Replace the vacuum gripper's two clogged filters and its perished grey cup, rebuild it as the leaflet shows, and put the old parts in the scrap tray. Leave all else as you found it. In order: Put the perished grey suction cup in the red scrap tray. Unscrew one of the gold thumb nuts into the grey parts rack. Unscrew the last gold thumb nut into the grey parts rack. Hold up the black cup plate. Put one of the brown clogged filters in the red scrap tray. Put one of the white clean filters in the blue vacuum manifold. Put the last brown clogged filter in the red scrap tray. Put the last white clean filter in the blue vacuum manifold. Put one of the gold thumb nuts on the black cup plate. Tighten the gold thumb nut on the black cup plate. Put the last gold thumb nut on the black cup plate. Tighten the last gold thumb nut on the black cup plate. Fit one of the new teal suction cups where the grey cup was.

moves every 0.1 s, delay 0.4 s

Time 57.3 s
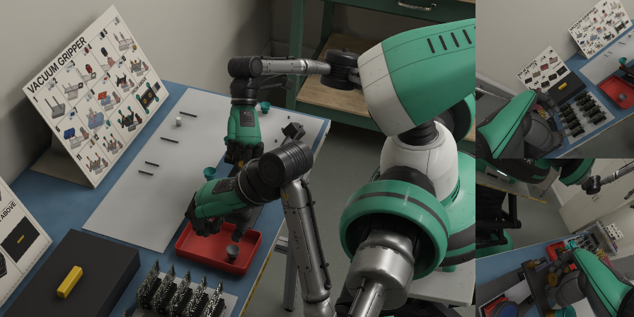C542 R510766544483599500507501400024t517529624i524568626m506568625r491540562l479540556e574748616 L500705436499600500593501464034t515477624i524429625m507429625r490460566l479461560e546728388

Ri500495500m500495500r500500503
R501500501500499500500t501505499i500498499m500498499l501500500
R501500501501489500500t502511497i499496498m499496497r500500497l501501498
R501500502501469500500t502516495i499493497m499493496
R500500502500452500500i499492498r500500497l501500497
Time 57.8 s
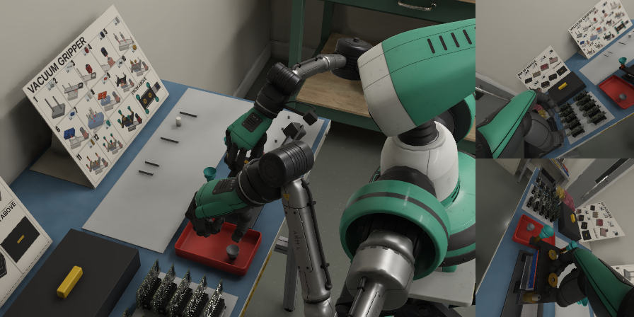C542 R510765543488599512428500431023t515528624i524566626m507566626r490540565l478539559e579744621 L500705436499600500593501464034t515477624i524429625m507429625r490460566l479461560e546728388

R500499502499445500500i499491498m500492498r500500497l501500498
R499499502499442500500t500514496l500500498
R498499501499441500500m501492497r500500497l500500498
R499499501499449500500t499509498i499495499m500495498r500500499e469497476
R499499500500471500500t500502500i500499500m500499500r500500501l501500501
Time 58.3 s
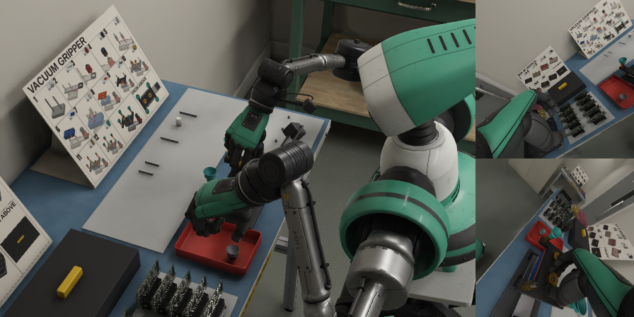C542 R510766544485598508461501408019t517531624i524565625m505566625r490540563l479540557e579745621 L500705436499600500593501464034t515477624i524429625m507429625r490460566l479461560e546728388

R500499500501499500500t500500499i500501500m499501500
R501500499501528500500t499499500i500502500m500502500l500500501
R501500499501549500500t499499500i500502500m500503500
R502500499501558500500t500498500i500502500m500503500
R502500498500559500500i500502500e526490519
